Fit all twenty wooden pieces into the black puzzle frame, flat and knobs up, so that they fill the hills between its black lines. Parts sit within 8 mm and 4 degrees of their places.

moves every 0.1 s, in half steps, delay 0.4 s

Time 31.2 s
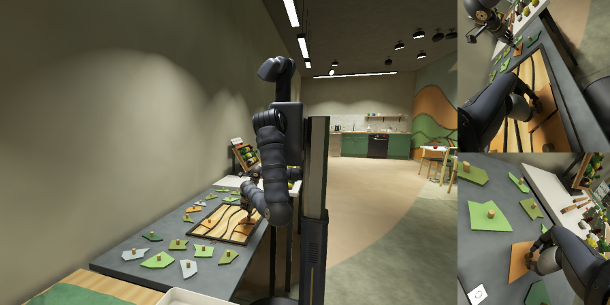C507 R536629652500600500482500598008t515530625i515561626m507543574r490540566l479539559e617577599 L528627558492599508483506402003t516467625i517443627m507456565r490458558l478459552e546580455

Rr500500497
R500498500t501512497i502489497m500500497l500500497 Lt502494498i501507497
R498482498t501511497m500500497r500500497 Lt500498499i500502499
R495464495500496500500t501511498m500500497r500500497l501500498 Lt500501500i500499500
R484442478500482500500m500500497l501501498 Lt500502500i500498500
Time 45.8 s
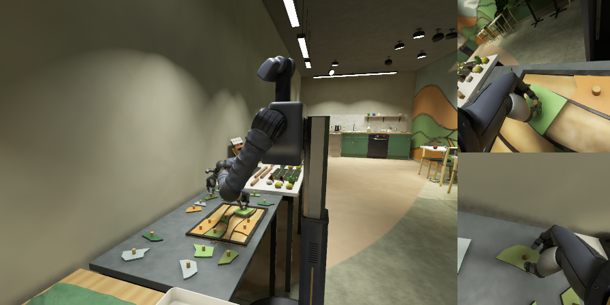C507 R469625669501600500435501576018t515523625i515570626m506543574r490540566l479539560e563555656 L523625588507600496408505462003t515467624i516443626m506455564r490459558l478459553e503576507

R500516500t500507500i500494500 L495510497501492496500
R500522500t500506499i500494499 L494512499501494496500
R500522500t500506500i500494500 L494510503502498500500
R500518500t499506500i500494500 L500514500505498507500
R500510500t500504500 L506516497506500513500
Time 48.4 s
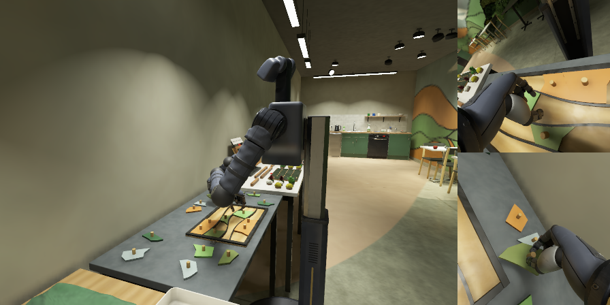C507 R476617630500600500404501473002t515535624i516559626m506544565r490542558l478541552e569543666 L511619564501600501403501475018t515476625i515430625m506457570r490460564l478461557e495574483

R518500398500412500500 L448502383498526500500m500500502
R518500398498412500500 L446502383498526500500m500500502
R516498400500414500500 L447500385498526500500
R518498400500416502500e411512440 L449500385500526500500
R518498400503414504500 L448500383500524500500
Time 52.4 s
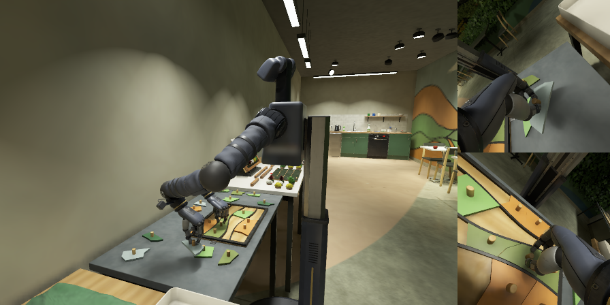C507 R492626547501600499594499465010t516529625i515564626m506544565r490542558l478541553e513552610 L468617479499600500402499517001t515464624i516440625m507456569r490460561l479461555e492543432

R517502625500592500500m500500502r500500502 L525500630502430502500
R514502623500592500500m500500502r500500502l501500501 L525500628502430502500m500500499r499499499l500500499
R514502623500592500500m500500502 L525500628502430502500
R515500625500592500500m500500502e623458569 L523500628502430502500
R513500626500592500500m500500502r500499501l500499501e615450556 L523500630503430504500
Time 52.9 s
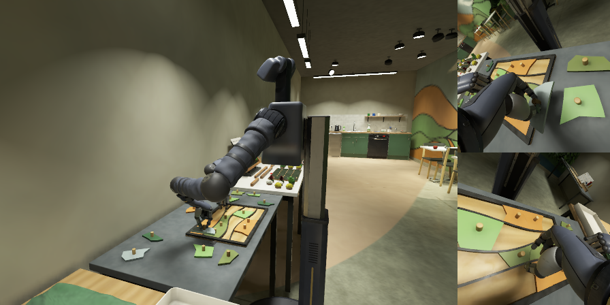C507 R494619573500600499553500415018t515524625i515570626m506543570r490541563l478540558e532550644 L474617514500600499411500454002t515464624i516440625m507456565r490459558l479459553e492554442

R513502626500592500500e604450542 L523500630503430506500
R515502625500592500500 L525500630505430507500
R514502623500592500500r500500501 L525500628508430509500e564566595
R512500622500590500500 L525498628508432511500
R513500613498584500500 L524498622506434511500
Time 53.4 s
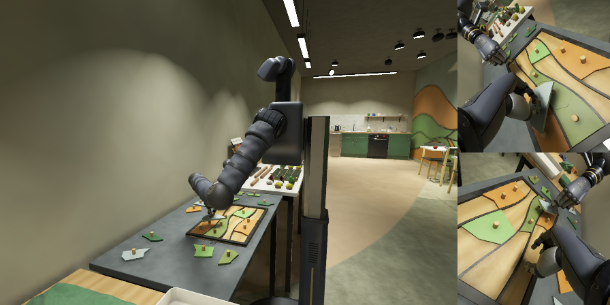C507 R498619607500600500469500405018t515524625i515570626m506543573r490541565l479540559e566541666 L481617549500600499457499410002t515464624i516440625m507456565r490458558l478459552e496566455

R511502606500578500500e550486498 L522500612506440509500
R508510588500566500500e537506492 L519516588508452509500
R505518568502552500500 L512532563506466509500
R503524542502532500500 L507538533503480508500
R501526518502516500500 L502532512503492506500
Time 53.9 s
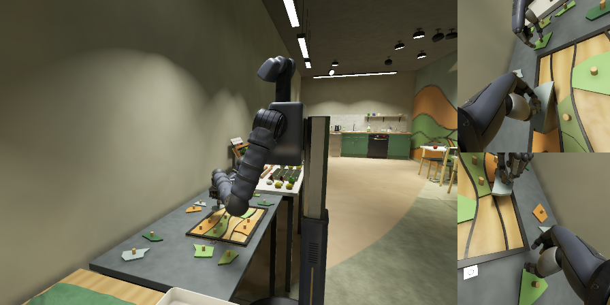C507 R501619640500600499408499460018t515524625i515570626m506543574r490540566l478539560e587529672 L487617583494600502519503402002t515464624i516440625m507456565r490458558l478459552e512582482

R499518504 L500520502501498504500
L500508500
hold
hold
R502510498t500505500i500495500 L500506498502500502500
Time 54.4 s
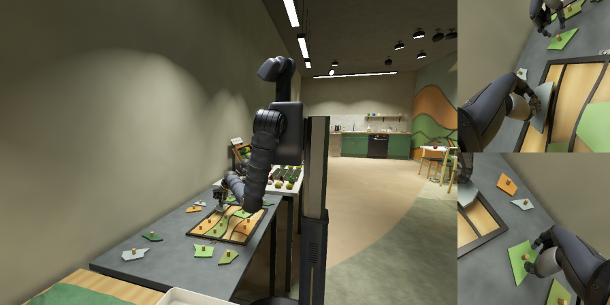C507 R503624656499600499400499499018t515524625i515570626m506543574r490540566l478539560e593532670 L489624598488599503546508411002t515464624i516440625m507456565r490458558l478459552e526585497

R500520500t500506500i500494500 L498512498503500504500
R500526500t500506500i500493500 L500514498
R500524500t500505500i500493500 L504510497500500498500
R500518500t500505500i500493500 L500514500498500486500
R500512500t500505500i501493500 L492516501494500477500
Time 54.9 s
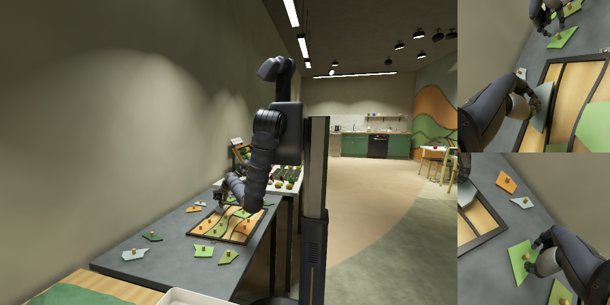C507 R503625656500600500400500500017t515524625i515569626m506543574r490540566l478539560e593533669 L489625598487599504546509412002t515464624i516440625m507456565r490458558l478459552e526585497

Rt500505500i501493500 L492510501495500481500
Rt500502499i501496499
Rt501507498i501492497m500500499r500500498l501500499
R500500500t501509497i501492496m500500497r500500497l501500497
R498498500t501510497i501491497 Lt501495499i501505499
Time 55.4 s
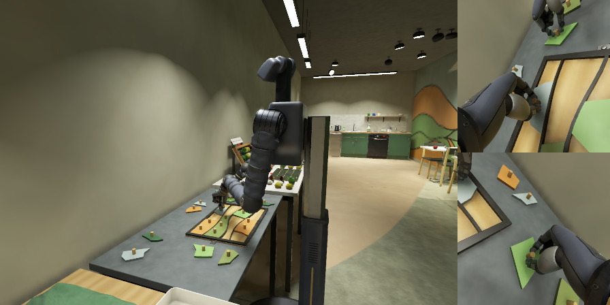C507 R503631656500600500400500499004t515532625i516559626m506543574r490540566l478539560e591537668 L489629598495600502546504411002t515464624i516439625m507456565r490458558l478459552e525585498

R500484498m500500497r500500497 Lt500498500i500502500
R501466494500498500500m500500497r500500497l501501497 Lt500501500i500499500
R503442479500488500500m500500497 Lt500502500i500498500
R503430459500476500500m500500497r500500497 L500498500t500503500i500497500
R508452424500458500500m500500497r500501497l500501498 L498490500t500505500i500496500
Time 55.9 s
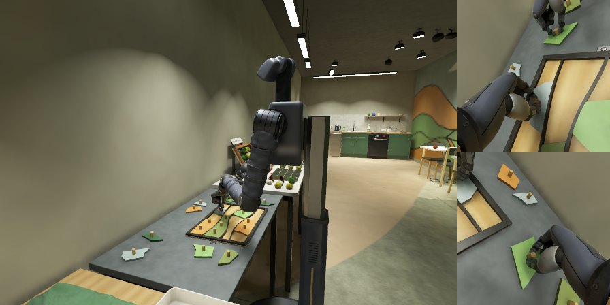C507 R503631656500600500400500500002t515533625i516557626m506543572r490540564l479539557e591537668 L489629598498600501546502411002t515464624i516440625m507456565r490458558l478459552e523584499

R511482393500444498500 L496476501t500509500i499492500m500502503r500500503l500501503
R510496379500436498500m500500497 L490460502500502500500t500508500i499494500m500502504r500500504
R510500377500434500500 L477452506500506500500m499500507r500501503
R512500378500434500500m500501498r500501499l500501499 L452460514500510498500t500503500i500499500m499500506r500500502l501502503
R512500378500434500500 L426476520500516498500m500499504r500500502l501502503
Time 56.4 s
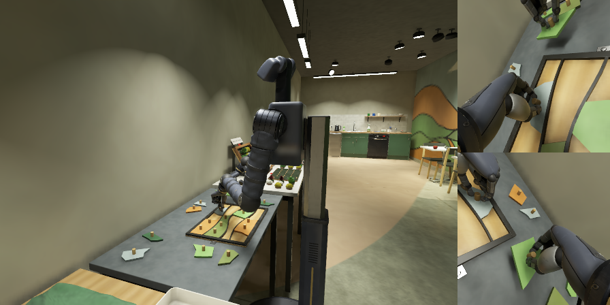C507 R504618647499600500402499482002t515534624i516558626m507543567r490541560l479540554e593528671 L489629598498600501546502411007t515468624i516436625m507456565r490458558l478459552e523584499

R510500377500434502500 L413488524498518498500m500500502r500500502l501501503
R510500377503434504500 L407496525498520500500m500499502r500500502
R512498376505434503500e425546476 L411498527500520500500r500500502e418452530
R512498378505436505500 L415498524502518500500r500500502l500499501e417446528
R509498385505440505500 L422500519502516500500e432446529
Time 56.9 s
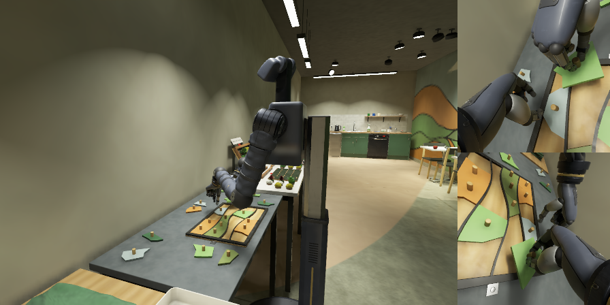C507 R507618614500600501430500429002t515534624i516558626m507544564r490542558l478541552e583535670 L479619600499600501539501408017t515476624i515430626m506457572r490459562l479462557e513581502

R509502395507446503500 L434502517500514500500l500499501e444446528
R507518422507460503500 L454512514500510500500r500501501e458456525
R506534448505474503500 L467520507502506500500e473468519
R504536473503486504500 L482524503e486480512
R502528489500494502500 L494518501e493490507
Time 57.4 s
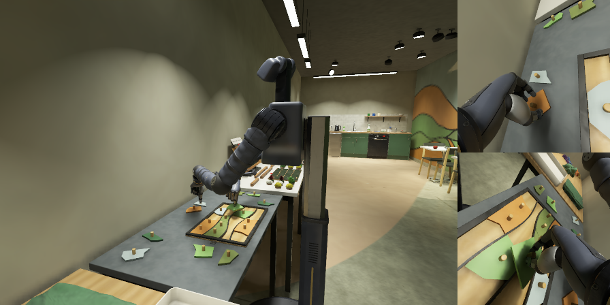C507 R510618581494600503483502401002t515534624i516558626m507545564r490542558l478542552e564548662 L455619607500600500523500403018t515476624i515430626m506456574r490459565l479461559e493568511

R502514498 L500510500
hold
R500500500
hold
L500502500t501496500i500505500
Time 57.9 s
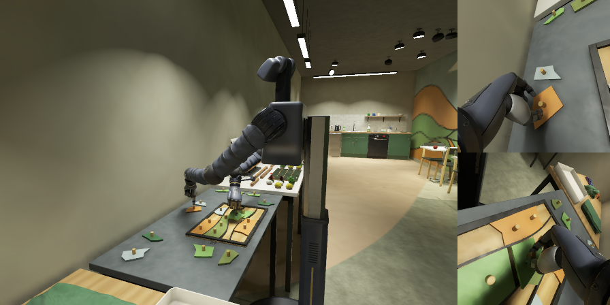C507 R511625568490599506506506400002t515534624i516558626m507545564r490542558l478542552e553555653 L447623609500600500518500402018t515476624i515430626m506456574r490460566l478461559e486560516

R500504500498498500500 L500510500t501495500
R500508502496498499500 L500520500t500495500i500506500e499496508
R502510502 L500526500t500496500i500506500e498494511
R504512501498498498500 L500524502t500496500i501506500e498494511
R502516502494498489500 L500518502t500496500i501506500e499496508
R497516505489500482500 L500512500t500496500i501506500e497496507
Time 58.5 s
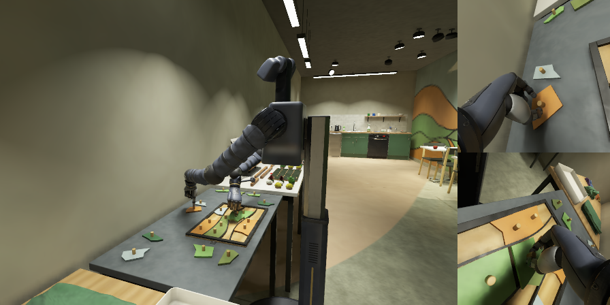C507 R511626568490599504507505400002t515534624i516558626m507545564r490542558l478542552e554556653 L447625609500600500518500402013t515472624i515434626m506456574r490460566l478461559e486560516

R494510503491500485500 Lt500496500i500506500
Lt500499500i500502500
L500500498t500495499i500506498m500500499r500500499l500500499
Lt500492498i501508497m500500497r500500497l501500497
Li501507497
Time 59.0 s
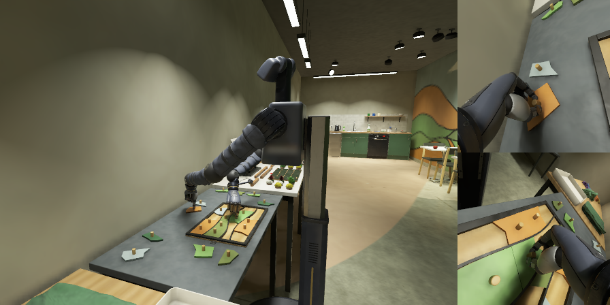C507 R511630569500600498508498400003t515534624i516558626m507545564r490542558l478542552e553556652 L447631609500600500518500402004t515468625i516441626m506456574r490460566l478461559e485558518

Lt501490497i502509497m500500497r500500497
Rt501504499i501495499 L500490500m500500497r500500497l500500498
Rt499500500i500499500 L502472498500502500500t501491498m500500497l500500498e481490483
Rt500498500i500501500 L510452486500510500500e467486459
R500502500t500497500i500503500 L525434466498524500500i501509497m500500497r500499497l501499498
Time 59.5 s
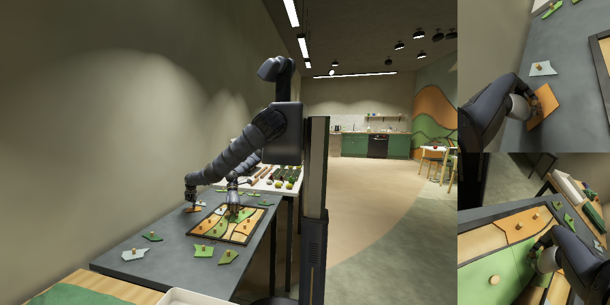C507 R511630569501600498508498400003t515534624i516558626m507545564r490542558l478542552e552556652 L447631609500600500518500402003t515467625i516443626m506456571r490460563l479461557e485558518

R500492502500502500500t500496500i499504500 L545442438498540500500
R502474502500504500500t500492500i499510499m500500502r500500502l500499502 L563470413500558498500
R507456517500516500500i499511499m500498504r500499504l500498504 L574492397500570498500m500500498r500499498l500499499
R517446544502540500500i500508499m500497505l500500503 L577498392500574498500e500512415
R532456572502566500500i500503500m500498505r500500504l501499504 L578500394498574498500
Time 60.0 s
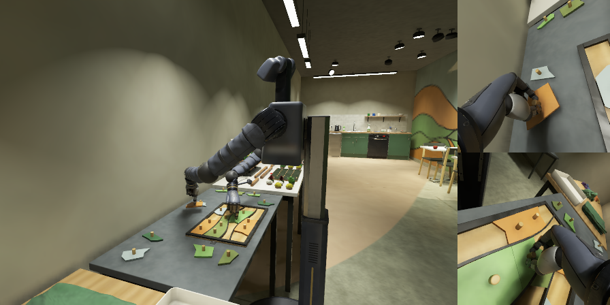C507 R511630569501600498508498400006t515531624i516560626m507545564r490542558l478542552e552556652 L451619604499600500505500400002t515466625i517443626m506456567r490460560l479460554e480556510

R544480594502586500500m499501506r500500503l501499504 L580500396497572496500
R551496601502594500500 L576498398500570498500
R552500595500590500500m500500502r500500502l500500502 L571500403500566498500
R550500585502586500500m500501502r500500502l500500501 L566500408498562498500
R551500579502582500500 L561500415498558500500
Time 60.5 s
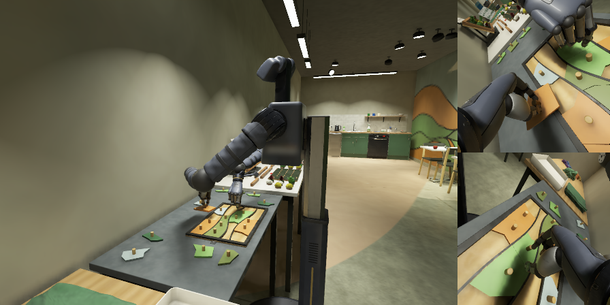C507 R516619581500600499471499404017t515524624i515570625m507542570r490541562l479540557e565549661 L471617577498600500445499417002t515467625i516443626m506456565r490459558l479459553e478559485

R553502576502578502500m500501501r500499501 L558500420500556502500
R559504575502576500500 L560500421500554502500
R563504577502578500500 L560500419498554502500
R565502576502580500500 L561500417499556504500e500484465
R572502577502584500500 L563500413499560506500
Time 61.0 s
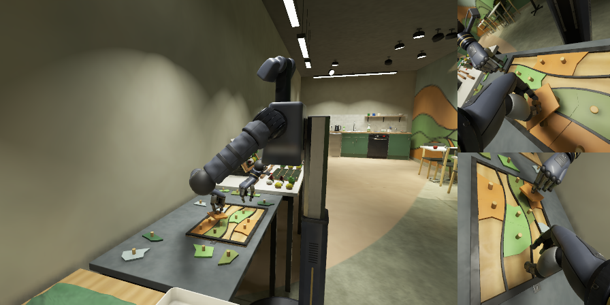C507 R529618605500600499410500455019t515523624i515570626m506544574r490541566l479539560e600535667 L489617552497600500408498460002t515467625i516443626m506456565r490459558l479459553e479557470

R578502580502588502500 L566500410497562507500
R573508571502578502500 L556514424497552505500
R560516557502564500500 L542530445497538505500
R541524538502542498500 L525536468499522504500
R522528521502520498500 L512532486500510502500
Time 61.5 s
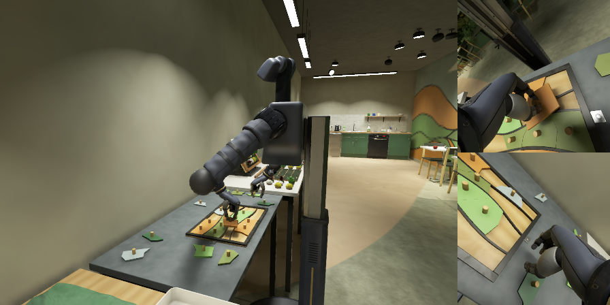C507 R547619625500600499404500528019t515523625i515570626m506544574r490540566l479539560e612521667 L505617529493600503401493512002t515467625i516443626m506456565r490459558l479459553e480554460

R510522509502508498500e509518492 L501520496t502491497r500499500
Re504508497
hold
hold
R500512502t500503500i500497500 L500506500500496500500
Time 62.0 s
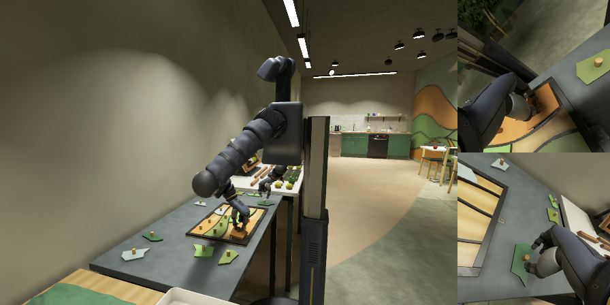C507 R558623636499600499423500564019t515523625i515570626m506544574r490540566l479539560e614519666 L513624519490599504407490536002t515467625i516443626m506456565r490459558l479459553e483555456

R500522502t500506500i500494500 L502510500500492498500
R500528502 L504512499
R502528502t500505500i500494500 L506510497500498498500
R502522500t500505500i500494500 L500514498496498490500
R500512500i500494500 L492516501493498483500
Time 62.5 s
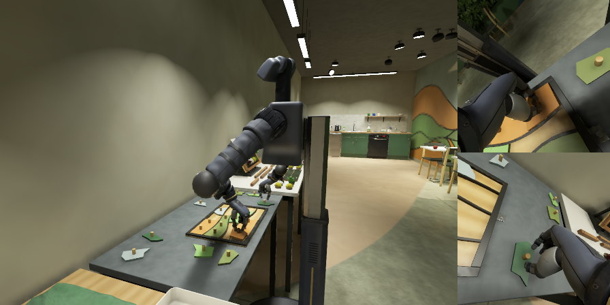C507 R558626636500600500424500564017t515525625i515569626m506544574r490540566l479539560e615521665 L513626519490599503407490534002t515466624i516443626m506456565r490458558l479459553e483555456

R498504500t500505500i501494500 L494512503495500485500
Rt500505500i501494500
Rt500501499i500497499
Rt501505498i501494498m500500499r500500499l500500499
R500498500t501507497i501492496m500500497r500500497l500500497 Lt501493498i500506498
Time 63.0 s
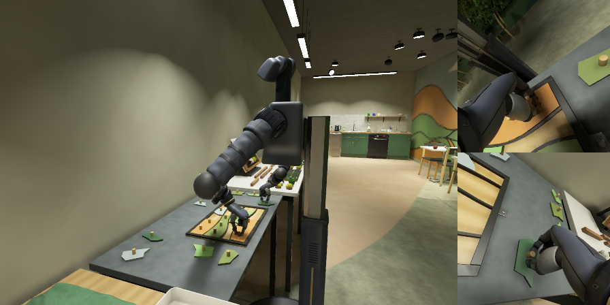C507 R559631637500600500424500564005t515532625i515560626m506544574r490540566l479539560e617526662 L513629519499600500405499532002t516467624i516443626m506456565r490458558l479459553e484556457

R498484498500498500500t501508498i501493498l501500497 Lt500498500i500502500
R495464495500494500500t501508498i501493498m500500497r500500497 Lt500501500i500499500
R481442481502482500500m500500497r500500497l501501498 Lt500502500i500498500
R461430462502466500500m500500497l500500498 L500498498t500503500i500497500
R439452437500442500500m500500497r500500497l500500498 L500484498t500504500i500496500
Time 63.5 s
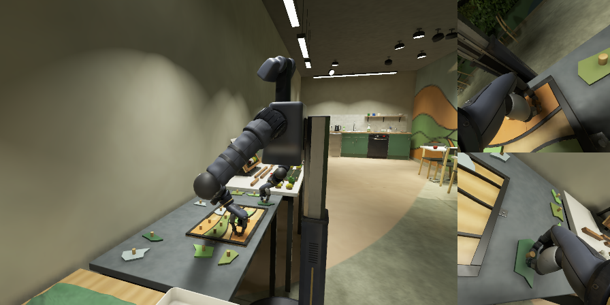C507 R559631636500600500423500564002t515533624i516557625m506544572r490540564l479539558e617526662 L513629519501600500405501532003t516467624i516443626m506456565r490458558l479459553e483557457

R425484413500424502500m500500497r500500497l500500498 L497468492500496500500t500509500i499489500m500501503r500502503l500502502
R428498396503414504500 L491454469500480500500t500506500m500502504r500503504l500501504
R439500388503408506500m500500497r500501498l500501498 L484448442500464500500m500500507r500503504
R456498378505406505500 L475466411500444500500m500500505r500500505l500500503
R471498373505408507500 L466490392500432500500m500499504
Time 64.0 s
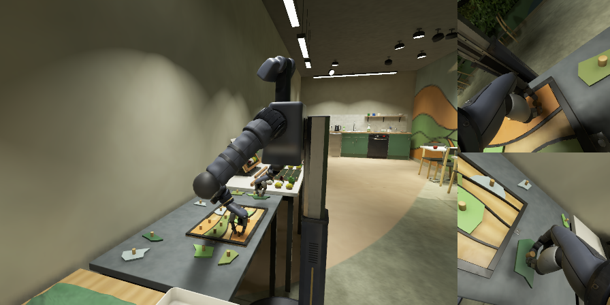C507 R548618626500600501406500535002t515534624i516558626m506544568r490540560l479539555e612519667 L513627518501600500405501532009t515471625i516439626m506456565r490458558l479459553e483556457

R489498374505414507500r499502499l500501499 L465500386500430500500r500499503l500500502
R504504386507422505500 L469500396500434502500m500500502
R508520412507440505500e449556486 L474508417500446502500r500500501l500500501
R506536440505460505500 L482518438500460500500m500500501
R505538467503478504500 L488524463500476500500
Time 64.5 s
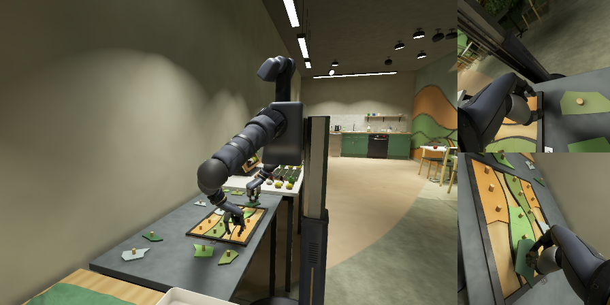C507 R536617595494600504411496454002t515534624i516558626m507544565r490541558l479541552e609537662 L507619498501600500401501487018t515476625i515429626m506457572r490460565l478460557e491540432

R504530485500490502500 L495524483l501501501
R501518496 L499516496500498500500
L502506500
hold
hold
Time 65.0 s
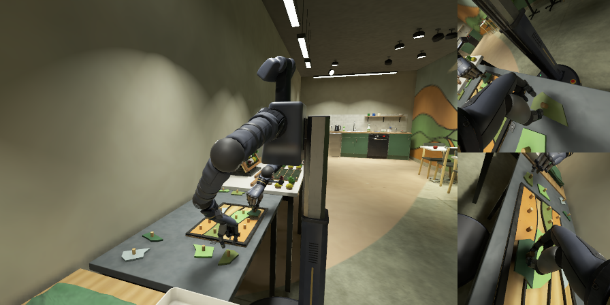C507 R537624577487599506437497422002t515534624i516558626m507544565r490543557l478541552e599551658 L502623480500600500413500450018t515476625i515429626m506457574r490460566l478460559e502523417

R498500500498504500500 L500510500t500495500i500506500
R496504499498506498500 L498520500t500494500i500507500
R499508496498504498500 L498526500t500494500i500507500
R503510495498502498500 L498526500t500495500i501508500
R500516500496500487500 L500520500t500495500i501507500
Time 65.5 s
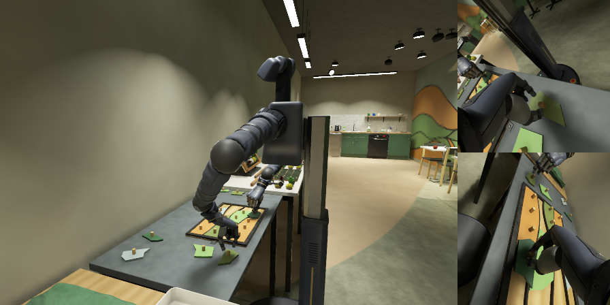C507 R537625577487599505438496422002t515534624i516558626m507544565r490543557l478541552e598552657 L502624480500600500413500450018t515476625i515430626m506457574r490460566l479461559e502524417

R492518503492500475500 L500512500t500495500i501508500
R492512503493500481500 Lt499495500i500508500
R496504501 Lt500497499i500505498
Lt500493497i501508496m500500498r500500498l500500498
L502500500t501491497m500500497r500500497
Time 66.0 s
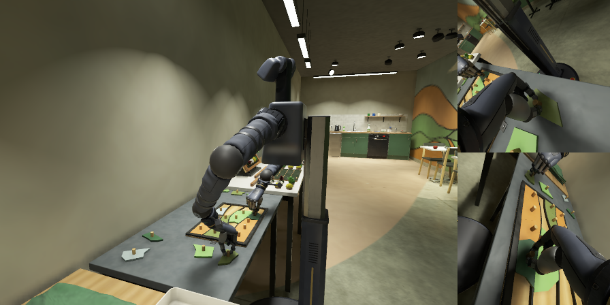C507 R537629576494600502436498424002t515534624i516558626m507544565r490543557l478541552e597553657 L502630480500600500413500450004t515468625i516441626m506457574r490460566l479461559e501528419

Lt501489497i501509497m500500497l501500497
R500500500500500498500 Lt501490498m500500497r500500497
Rt501504499i501496499 L500492502t501491498m500500497r500500497l501500498
Rt501500500i500499500 L500480502i502510497m500500497l500500498
Rt500498500i500502500 L499460508m500500497r500500497l500500498
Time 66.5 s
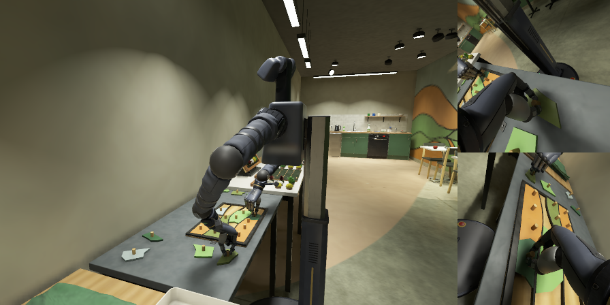C507 R536630576500600500435500424002t515534624i516558626m507544565r490543557l478541552e593554658 L502631480500600500413500450002t515467624i516443625m506457572r491460564l479461558e501529419

Rt500497500i499503500 L501440520
R500490502t500496500i499504500 L502442546498498500500m500500497r499499498l500499498
R501476504500498500500t500493500i499509500m500500502r500500502l500500502 L501464579e473520521
R501460518500492500500i499510499m500499505r500498503l501498503 L499484604500498500500
R503448542500482500500t500495500i500507499m500500504r500497504l501497504 L498494612m500499499r500499499l500499499
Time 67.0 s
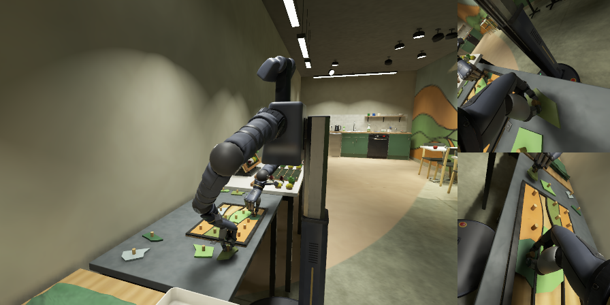C507 R536630576501600500435500424005t515532624i516559626m507544565r490543557l478541552e592554658 L501625481500600500413500450002t515467625i516443626m507456568r491460560l479461554e501526418

R506456564500472500500m500501504r500499503l500499503 L501498605
R511480577500466500500i500501500m500501504r500500502l500500502 L501500591500498500500
R510496586500464500500m500500502r500500502l500500502 L501500583
R508500588500464500500m500500502r500500502 L501500579
R506500586500464500500m500500502r500500502l500500502 L500500577502498500500
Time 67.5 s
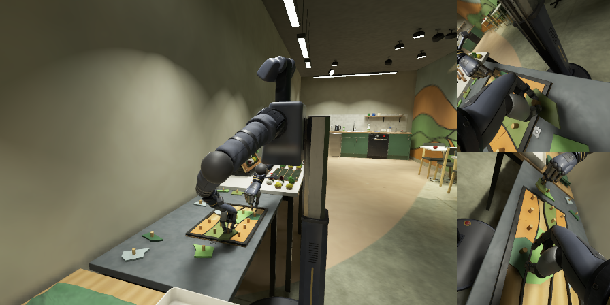C507 R537620582500600500443500418017t515525624i515569625m507544569r490540561l479539555e591546663 L502618505500600499414499449002t515467625i516443626m507456565r490459558l478459553e494534425

R508500584500462498500r500500502l501500502 L499500577
R510500596498456498500r500500502 L500500589500498500500
R510500610498450500500r500500502 L501500603
R511500618498448500500 L502500609500498502500
R512500620500448500500 L502500611
